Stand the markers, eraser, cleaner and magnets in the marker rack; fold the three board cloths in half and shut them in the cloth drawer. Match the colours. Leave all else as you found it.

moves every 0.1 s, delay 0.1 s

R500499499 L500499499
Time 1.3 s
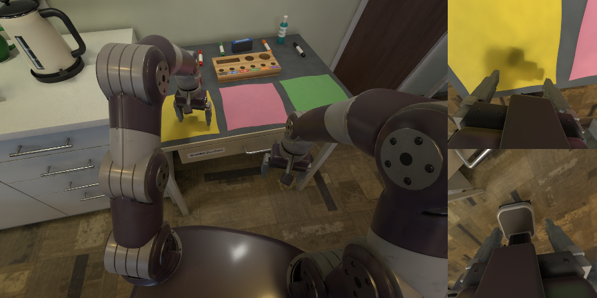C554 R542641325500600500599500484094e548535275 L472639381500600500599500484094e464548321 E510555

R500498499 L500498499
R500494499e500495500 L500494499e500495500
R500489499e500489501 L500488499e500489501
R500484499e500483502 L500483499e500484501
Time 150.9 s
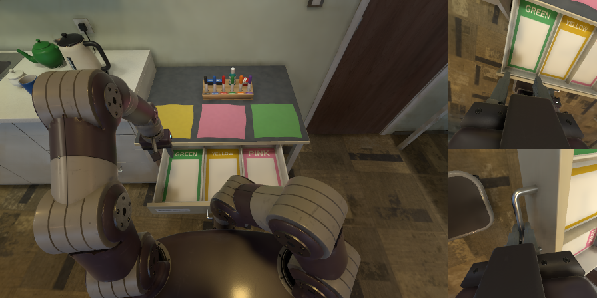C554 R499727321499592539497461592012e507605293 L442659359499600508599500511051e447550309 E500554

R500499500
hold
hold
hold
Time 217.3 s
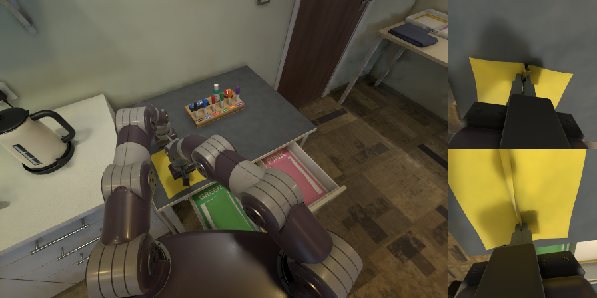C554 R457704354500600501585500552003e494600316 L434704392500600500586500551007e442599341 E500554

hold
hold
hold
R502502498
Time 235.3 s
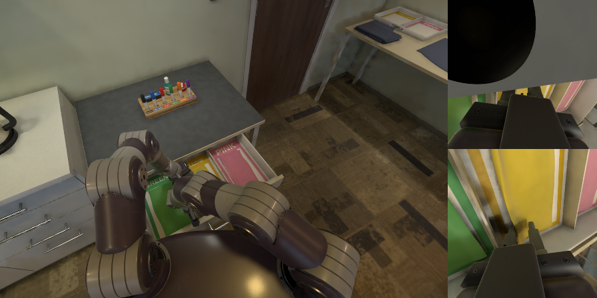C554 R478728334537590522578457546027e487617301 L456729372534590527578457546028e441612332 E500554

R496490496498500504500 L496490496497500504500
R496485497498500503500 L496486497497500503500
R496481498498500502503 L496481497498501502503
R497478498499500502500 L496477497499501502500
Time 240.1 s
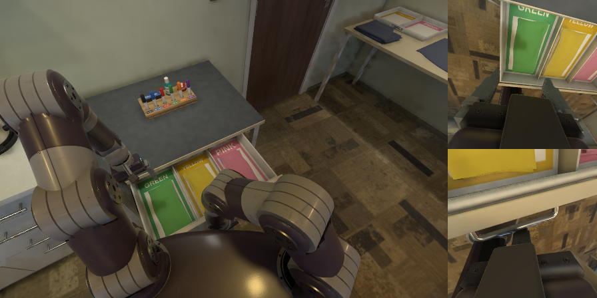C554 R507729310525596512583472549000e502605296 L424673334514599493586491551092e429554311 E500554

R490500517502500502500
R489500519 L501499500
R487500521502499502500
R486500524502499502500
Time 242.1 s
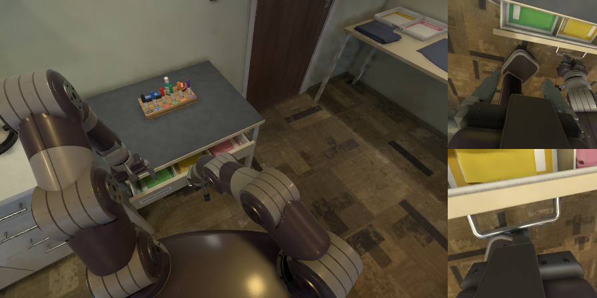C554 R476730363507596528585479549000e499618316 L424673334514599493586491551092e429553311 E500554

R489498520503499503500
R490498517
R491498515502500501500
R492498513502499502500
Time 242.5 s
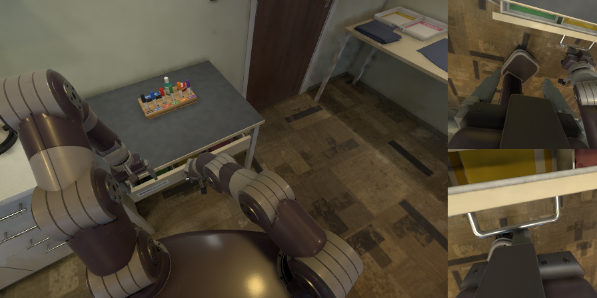C554 R471730371504595531585480549000e499622318 L424673334514599493586491551092e429553310 E500554

R493498511
R495499508
R497499505502500501500
R498499502
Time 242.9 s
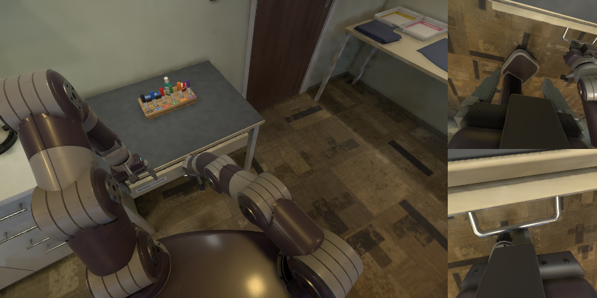C554 R468730376503595532585481550000e499626319 L424673334514599493586491551092e429553310 E500554

hold
hold
hold
hold
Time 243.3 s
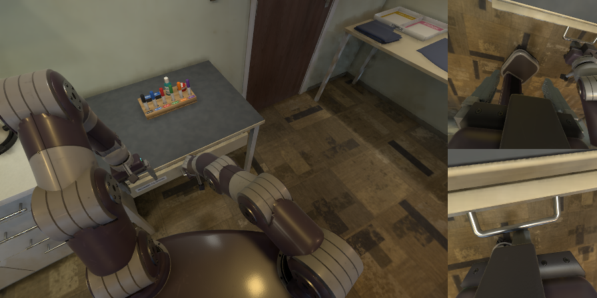C554 R468730376502594533585481549000e499627319 L424673334514599493586491551092e429553310 E500554

R499499501
R498499502
R498499502
R498499502
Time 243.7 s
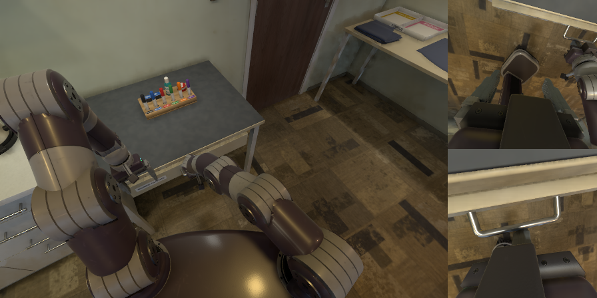C554 R467730377502594533585481549000e499627319 L424673334514599493586491551092e429553310 E500554

R498499502
R499499502
R499499502
R498499502
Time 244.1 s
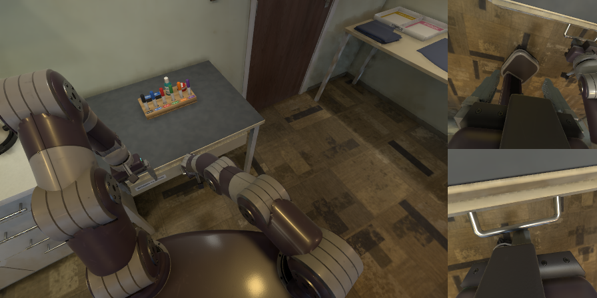C554 R467730378502594533585481549000e499629320 L424673334514599493586491551092e429553310 E500554

R498499502
R499499503
R499499503
R499499502
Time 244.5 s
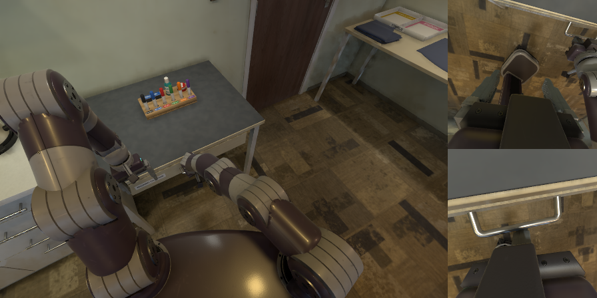C554 R466730380502594533585481550000e499630320 L424673334514599493586491551092e429553310 E500554

R499499502500500500500
R499499502
R499499502
R501499499
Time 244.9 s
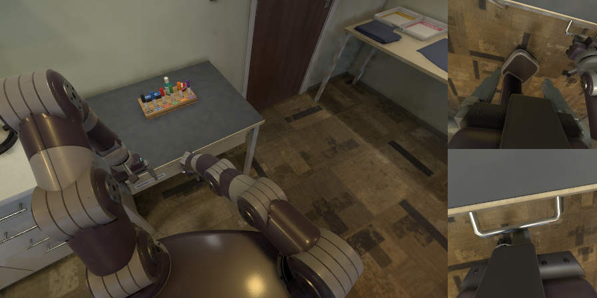C554 R465730380503594533585480550000e499632320 L424673334514599493586491551092e429553311 E500554

hold
hold
hold
hold
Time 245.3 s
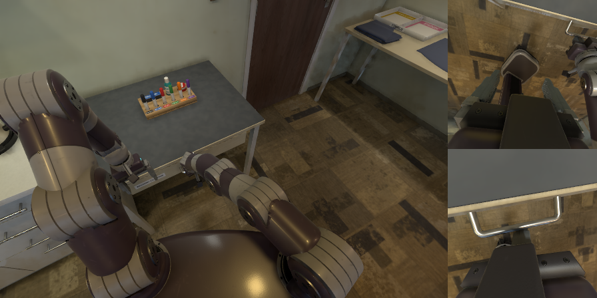C554 R466730380502594533585481549000e499631320 L424673334514599493586491551092e429553310 E500554

hold
R502499497
R504498493
R508498487
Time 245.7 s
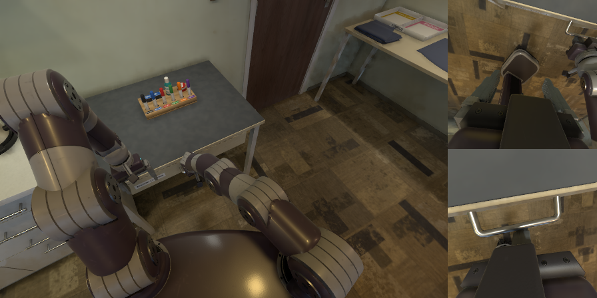C554 R466730380502594533585481550000e499631320 L424673334514599493586491551092e429553310 E500554

R511496483500500500514
R515493481499500499509
R519489480497501498512
R523484480496501497500
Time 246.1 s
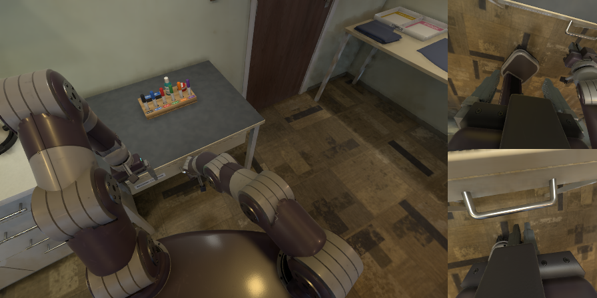C554 R471728373503594533584480550009e499623319 L424673334514599493586491551092e429553310 E500554

R526480480495501497522
R527478481494501496500
R527477482494502495514
R527474484494502496500
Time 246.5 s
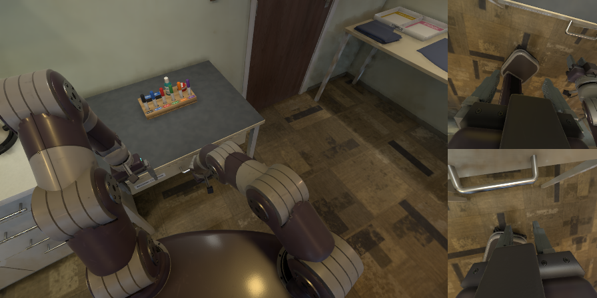C554 R481720365507596526584480550056e502609319 L424673334514599493586491551092e429553310 E500554

R527473487494502497511
R527471489494501497500
R527470491494501497512
R526469491495501498500
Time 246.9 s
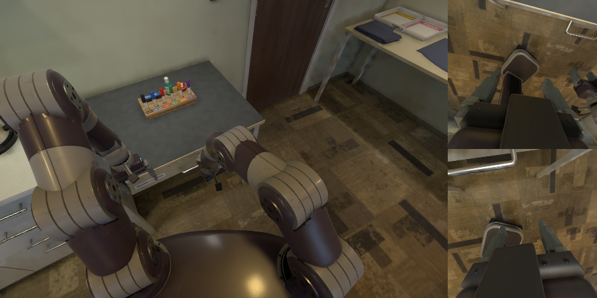C554 R492708360511598519584480550080e506595319 L424673334514599493586491551092e429553310 E500554

R526469491495501498510
R525470491495501498500
R523473492495502498504
R518479493496501498500
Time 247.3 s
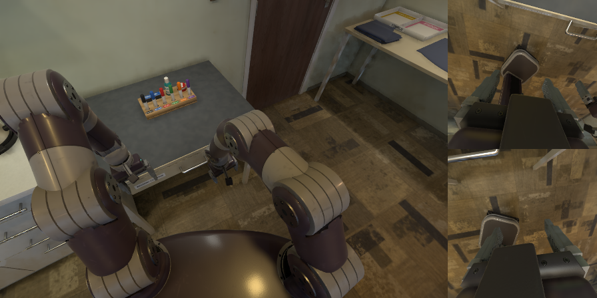C554 R502695357514598512585482550094e513581318 L424673334514599493586491551092e429553310 E500554

R512487495497500499500
R507493497
R503497499
hold
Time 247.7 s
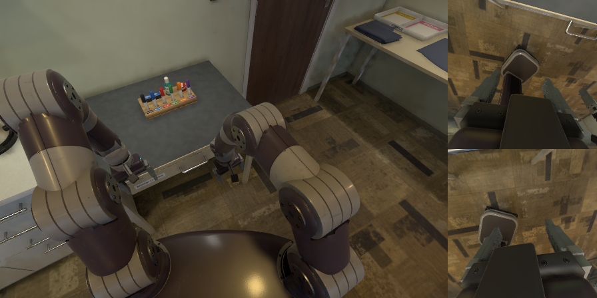C554 R506691356515599509585483550094e516576317 L424673334514599493586491551092e429553310 E500554

hold
hold
hold
hold
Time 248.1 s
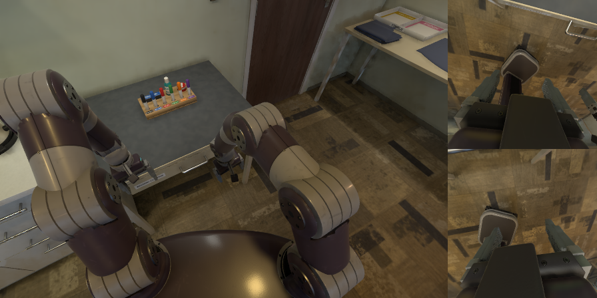C554 R506691356515598509585483550094e516576317 L424673334514599493586491551092e429553310 E500554

hold
hold
hold
hold
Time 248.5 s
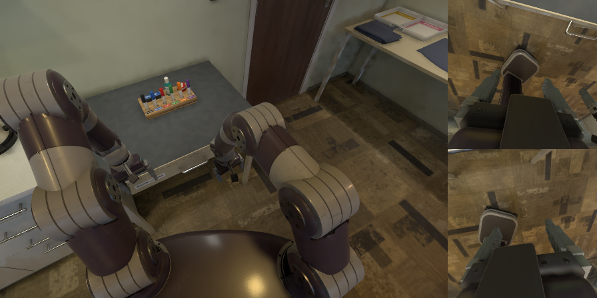C554 R506691356515598509585483550094e516576317 L424673334514599493586491551092e429553310 E500554

hold
hold
hold
hold
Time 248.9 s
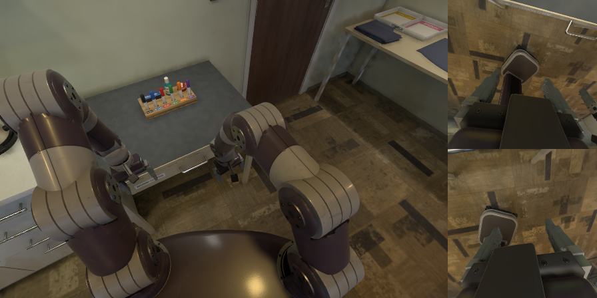C554 R506691356515598509585483550094e516576317 L424673334514599493586491551092e429553310 E500554

hold
hold
hold
hold
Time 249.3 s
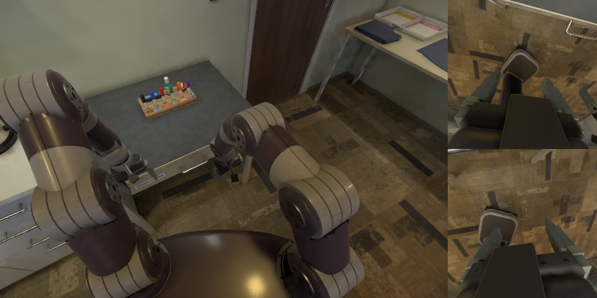C554 R506691356515598509585483550094e516576317 L424673334514599493586491551092e429553310 E500554

done
